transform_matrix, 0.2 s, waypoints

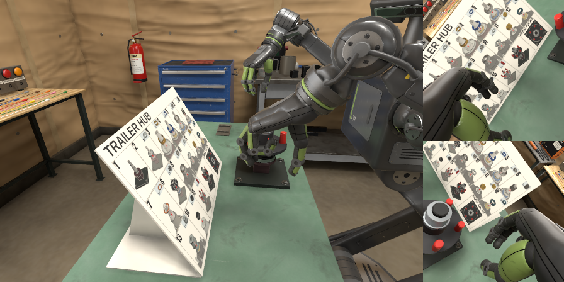R 410 -30 240, -2 1 -100, 84 55 -1, 25, tips 14 27 124, 23 66 125, 6 67 125, -10 41 65, -22 40 58. L 386 365 203, 0 -1 -100, -91 41 0, 60, tips 15 -9 124, 24 -84 125, 6 -84 125, -10 -41 66, -22 -39 60. Base. Camera 428 748 423, 16 -89 -43, -99 -17 -2
right matrix: -0.545 0.838 -0.024 0.410 0.838 0.546 0.014 -0.030 0.025 -0.012 -1.000 0.240; gripper: 0.025; thumb: 0.014 0.027 0.124; index: 0.023 0.066 0.125; middle: 0.006 0.067 0.125; ring: -0.010 0.041 0.065; little: -0.022 0.040 0.058
left matrix: -0.409 -0.912 -0.004 0.386 -0.912 0.409 -0.005 0.365 0.006 0.002 -1.000 0.203; gripper: 0.060; thumb: 0.015 -0.009 0.124; index: 0.024 -0.084 0.125; middle: 0.006 -0.084 0.125; ring: -0.010 -0.041 0.066; little: -0.022 -0.039 0.060
base: 0.000 0.000 0.000

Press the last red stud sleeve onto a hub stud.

right matrix: -0.478 0.878 -0.023 0.398 0.878 0.478 -0.002 -0.069 0.009 -0.021 -1.000 0.262; gripper: 0.024; thumb: 0.015 0.026 0.124; ring: -0.010 0.040 0.066; little: -0.022 0.040 0.059
left matrix: -0.409 -0.913 -0.004 0.386 -0.913 0.409 -0.005 0.366 0.006 0.002 -1.000 0.202; little: -0.021 -0.039 0.060
